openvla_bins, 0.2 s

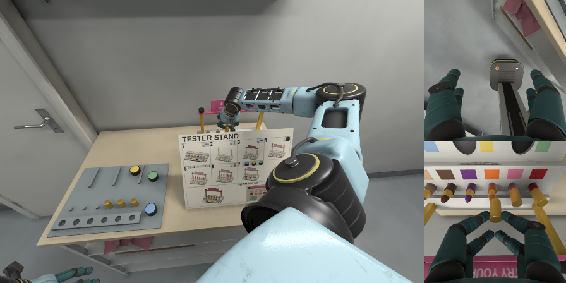R 71 -88 817, -5 28 96, -99 7 -8, 15, tips 19 -15 131, 19 16 131, -19 7 128, -19 -10 129. L -351 380 393, 0 71 70, 64 -54 55, 112, tips 19 66 131, 19 -66 131, -19 -66 131, -19 66 131. Base. Head -50 45. Camera 666, 0 -71 -70

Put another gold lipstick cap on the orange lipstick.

129 128 129 128 128 128 1 128 128 128 128 128 128 128 128 128 128 128 128 128 128 128 128 128 128 255 128 128 128 128 128 128 128 128 128 128 128 128 128 128 128 128 128
